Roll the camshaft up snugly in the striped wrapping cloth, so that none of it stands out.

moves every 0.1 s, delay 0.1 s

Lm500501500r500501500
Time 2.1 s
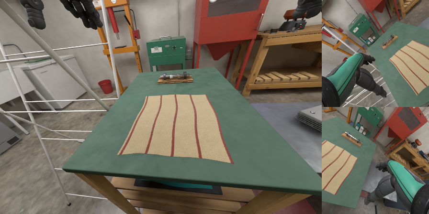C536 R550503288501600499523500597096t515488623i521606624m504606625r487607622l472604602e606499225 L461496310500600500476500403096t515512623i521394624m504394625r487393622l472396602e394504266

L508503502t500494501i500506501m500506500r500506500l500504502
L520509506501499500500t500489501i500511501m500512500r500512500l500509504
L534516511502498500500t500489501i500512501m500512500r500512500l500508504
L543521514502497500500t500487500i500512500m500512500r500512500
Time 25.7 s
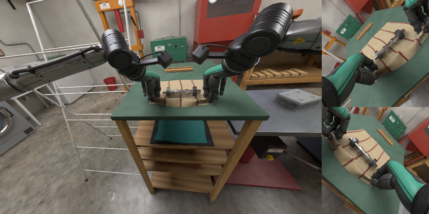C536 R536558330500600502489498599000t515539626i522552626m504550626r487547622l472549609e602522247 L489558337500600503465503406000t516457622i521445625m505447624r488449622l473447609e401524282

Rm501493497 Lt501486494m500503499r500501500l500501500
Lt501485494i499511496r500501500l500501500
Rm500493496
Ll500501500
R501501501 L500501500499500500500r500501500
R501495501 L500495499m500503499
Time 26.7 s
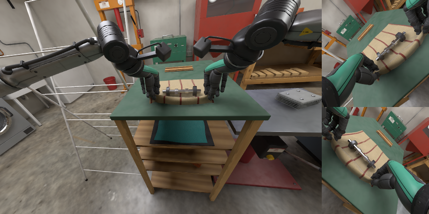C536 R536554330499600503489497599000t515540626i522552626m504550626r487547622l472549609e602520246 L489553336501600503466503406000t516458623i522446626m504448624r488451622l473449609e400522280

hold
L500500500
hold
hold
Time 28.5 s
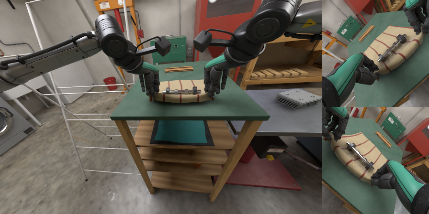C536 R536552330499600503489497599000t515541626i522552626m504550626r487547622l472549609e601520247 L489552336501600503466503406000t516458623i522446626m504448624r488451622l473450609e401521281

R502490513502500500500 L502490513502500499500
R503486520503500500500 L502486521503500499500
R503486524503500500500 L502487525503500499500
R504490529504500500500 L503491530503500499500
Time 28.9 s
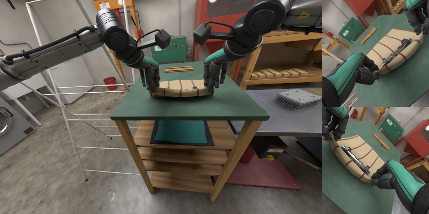C536 R537548336499600505489495599000t515541626i522552626m504550626r487547622l472549609e599519248 L489548343502600506466506406000t516458623i522446626m504448624r488451622l473450609e403521282

R505496533504500500500 L504496533504500499500
R505503535505500501500 L504501535505500499500e512499507
R505505535505501501500 L504504534505499498500
R505509533506501501500 L503508533506499498500
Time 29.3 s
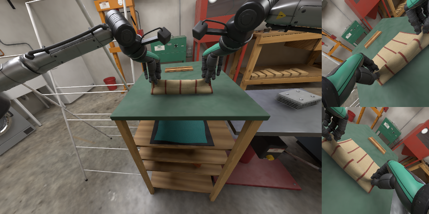C536 R538547349498599511489489599000t515541626i522552626m504550626r487547622l472549609e594520253 L491547356503599510465511407000t516458623i522446626m504448624r488451622l473450609e408520285

R504511531506500500500 L503511531506500498500
R503515526506500500500 L502515526505500499500
R503517519 L502517519504500499500t501485494
R502517508e499505502 L501517508502500499500
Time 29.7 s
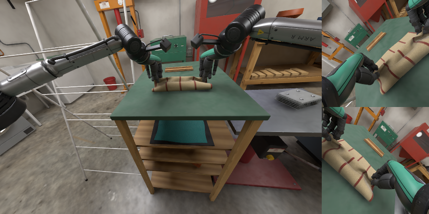C536 R540552361498598517490483598000t515541626i522552626m504550626r487547622l472549609e589523258 L493551368506598516466517407000t516458623i522446626m504448624r488451622l473450609e412523288

R500514499500500500500 L500514500500500500500
R499507497 L499507497499500500500i498512495
hold
Lr500501500
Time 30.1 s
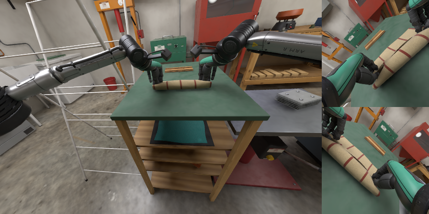C536 R540557362498598518490482598000t515541626i522552626m504550626r487547622l472549609e589525258 L493556369506598517466518407000t516457623i521445626m504448624r488451622l473450609e412525289

hold
hold
hold
Rt502522491i498489495m501495497r500501500l500502500 L500499501t502487495i500511496r500499500l500499500
R501499502t501514495i498493497m501498498r500503500l500503500 L500499502t501495498i500505498m500499500r500495500l499495500
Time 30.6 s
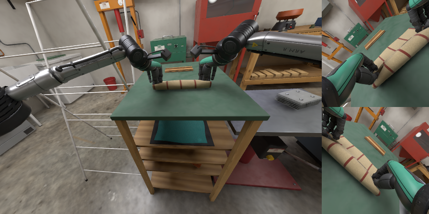C536 R540557362498598518490482598000t515541626i522552626m504550626r487547622l472549609e589525258 L493556369506598516466518407000t515457623i521445626m504448624r488452622l473450609e412525288

R501499503t501499498i499503499m500506499r500508500l500507500 L501499503t500507501i500496500m500493501r500489500l499488501
R500499503t500500499i499499499m500502499r500505500l500505500 L501500503i500497500m500495501r500492500l499494500
R500499503t501494499i500505499m500507500r500509500l500506500 L501499503t499513502i500491500m500490501r500489500l500491500
R500497503t501487499i500511499m500511500r500509500l500511500 L500497502i500492500r500492500l500493500
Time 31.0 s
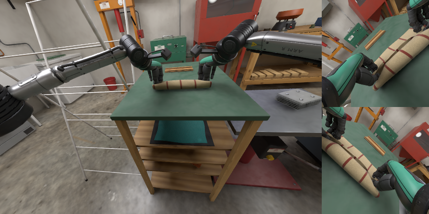C536 R540557363498598518490482598000t514540624i521554626m504554625r487553622l472555609e589525259 L493557370506598516466517407005t515463624i521443626m504442625r488443622l472441609e413525289

R500488502501500500500t501486499i500513499r500509500 L500488502502500500500
R500477500504500500500t500492500i500507500r500507500l500508500 L500478500504500499500l501496500
R498468494507499501500t500498501l500504500 L501469493507501497500e492490494
R496468486510497501500 L502467485510503496500
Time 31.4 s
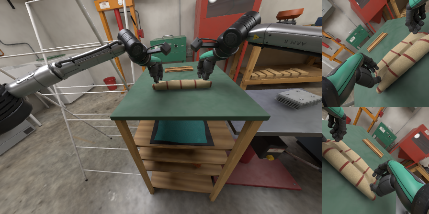C536 R540551364498598521490479597022t515528624i521565625m504564625r487563622l472565609e588524259 L493551371507598520466521408020t514471625i521436625m504436626r488436622l472434609e413524289

R491477475514495502500r500501500 L503476474512505495500
R488489466515493502500 L504490464513507494500
R486501461514493503500 L505502458513508494500
R486507460512493502500 L505507457511507495500
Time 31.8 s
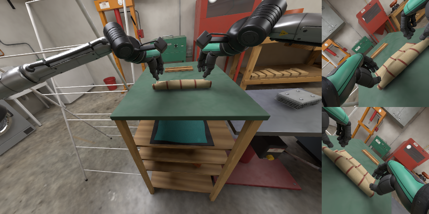C536 R536543354493592538484461591021t515529625i521565625m504564625r487565622l472567609e598522251 L494543360516592535462539416020t514471625i521435625m504436626r488436622l473433609e404523284

R488513464507495502500 L504512462506504497500e480507486
R491515471 L502515470
R495512484 L501511483
R498506494
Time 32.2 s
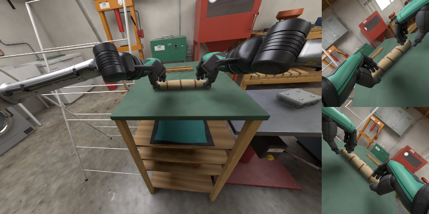C536 R532547342489588546480453586021t515529625i521565625m504564625r487565622l472567609e607527243 L496547347521588542460547421020t515471625i521435625m504436626r488436622l473433609e395527278

hold
hold
hold
Rt504502500i500504501m500501501
Rt527515497i501524501m500514504r500506501l500501500
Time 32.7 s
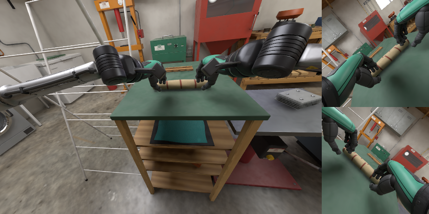C536 R532548341489588546480453586021t515529625i521565625m504564625r487565622l472567609e607527242 L496548346521588542460547421020t515471625i521435625m504436626r488436622l473433609e395527278

Rt546533484i503553492m499538505r498527503l497510500
Rt546549468i505564480m500565493r496557494l491530495
Rt522556457i504551475m501571476r496568479l489545485
Rt498547461m501548476r497548478l490540481
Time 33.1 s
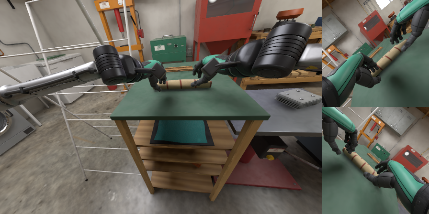C536 R532548341489588546480453586035t560557612i524613620m503601630r485592625l469578609e607527242 L496548346521589542460547421020t515471625i521435625m504436626r488436622l473433609e395527277

Rt487529477i501510490r499522484l496524485
Rt489513490i501507493m500509491r500507493l500509492
Rt493503500r500506493l500507493
Rt497501501 Lt505498500i500496501m500499500
